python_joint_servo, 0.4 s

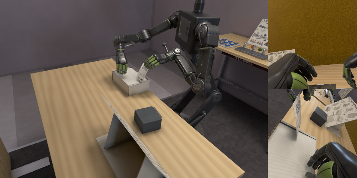R joints 60 5 -54 60 77 -76 -56, 530 57 118, 2 0 -100, -10 99 0, 12, tips 15 34 124, 21 60 125, 4 61 125, -12 62 122, -28 64 109. L joints 10 31 -63 140 121 98 -84, 386 146 202, 77 -5 -64, -53 -60 -60, 18, tips 15 -27 124, 21 -61 125, 4 -59 125, -13 -60 122, -28 -63 109. Torso joints 471. Base. Camera 678 1245 729, -16 -83 -53, -99 17 3
right.servo_j([1.052, 0.085, -0.948, 1.039, 1.351, -1.332, -0.979])
right.gripper.move(0.012)
right.move_thumb(0.015, 0.034, 0.124)
right.move_index(0.021, 0.060, 0.125)
right.move_middle(0.004, 0.061, 0.125)
right.move_ring(-0.012, 0.062, 0.122)
right.move_little(-0.028, 0.064, 0.109)
left.servo_j([0.172, 0.538, -1.098, 2.451, 2.105, 1.709, -1.473])
left.gripper.move(0.018)
left.move_thumb(0.015, -0.027, 0.124)
left.move_index(0.021, -0.061, 0.125)
left.move_middle(0.004, -0.059, 0.125)
left.move_ring(-0.013, -0.060, 0.122)
left.move_little(-0.028, -0.063, 0.109)
torso.move(0.471)
base.move(0.000, 0.000, 0.000)

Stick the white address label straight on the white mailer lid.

right.servo_j([1.068, 0.253, -0.873, 1.182, 1.366, -1.390, -0.863])
right.gripper.move(0.014)
right.move_thumb(0.015, 0.033, 0.124)
right.move_index(0.021, 0.060, 0.126)
left.servo_j([0.226, 0.439, -1.097, 2.378, 2.103, 1.714, -1.513])
left.gripper.move(0.011)
left.move_thumb(0.015, -0.028, 0.124)
left.move_index(0.021, -0.054, 0.125)
left.move_middle(0.004, -0.052, 0.125)
left.move_ring(-0.013, -0.051, 0.122)
left.move_little(-0.028, -0.054, 0.109)
